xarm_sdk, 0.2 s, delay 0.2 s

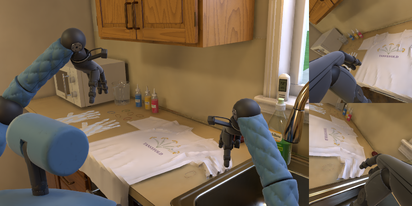R 450 -479 1047, 5 14 -99, 100 -3 5, 71, tips 17 -13 122, 29 105 124, 6 44 75, -13 40 67. L 496 -51 1237, 0 0 -100, -100 0 0, 96, tips 17 13 122, 29 -106 123, 6 -107 125, -18 -107 121. Camera -446 -391 1499, 94 14 -29, 14 -99 -5
right.set_servo_cartesian([450.0, -479.1, 1046.6, 177.1, -8.0, 88.8])
right.set_gripper_position(626)
right.move_thumb(16.8, -13.0, 121.8)
right.move_index(29.0, 104.9, 123.5)
right.move_middle(5.6, 43.7, 74.7)
right.move_ring(-13.1, 40.2, 66.5)
left.set_servo_cartesian([496.2, -50.6, 1237.3, 179.9, 0.0, -89.9])
left.set_gripper_position(850)
left.move_thumb(16.9, 12.6, 122.0)
left.move_index(29.1, -106.0, 123.5)
left.move_middle(5.6, -106.9, 124.6)
left.move_ring(-18.0, -107.0, 121.0)

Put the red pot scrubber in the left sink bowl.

right.set_servo_cartesian([502.7, -451.0, 1020.9, 176.5, -3.5, 94.5])
right.set_gripper_position(627)
right.move_thumb(16.8, -12.7, 121.9)
right.move_index(29.1, 105.0, 123.5)
right.move_middle(5.6, 43.7, 74.6)
right.move_ring(-13.1, 40.3, 66.4)
left.set_servo_cartesian([496.0, -50.5, 1237.5, 179.9, 0.0, -89.9])
